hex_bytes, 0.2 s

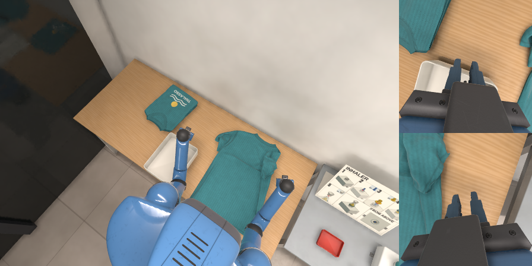R 520 1465 339, 26 91 32, 96 -22 -15, 22. L -85 1416 651, 6 88 47, 90 16 -41, 20. Base. Camera 2388, 0 91 42, 100 0 0

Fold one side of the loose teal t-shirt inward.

73C89B8188677E37CDC55800800800800800800CA8800800800
